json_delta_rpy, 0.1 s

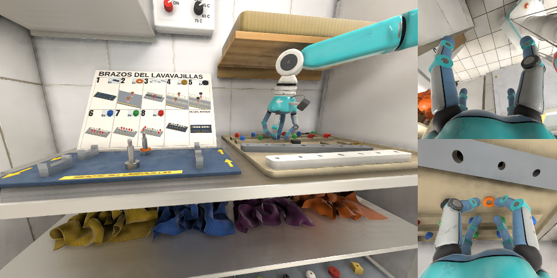R 410 -507 42, 11 -5 -99, 95 30 9, 37, tips 0 -25 123, 25 0 123, 0 25 123, -25 0 123. L 296 340 128, -1 0 -100, 0 -100 0, 126, tips 0 73 123, 73 0 123, 0 -73 123, -73 0 123. Base. Head -34 12. Camera 155 -53 123, 81 -55 -20, -56 -83 0

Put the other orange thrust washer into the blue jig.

{"right": {"position": {"x": 0.0, "y": 1.9, "z": -4.8}, "rotation": {"roll": 0.6, "pitch": 1.4, "yaw": 0.0}, "grip": 0.29}}
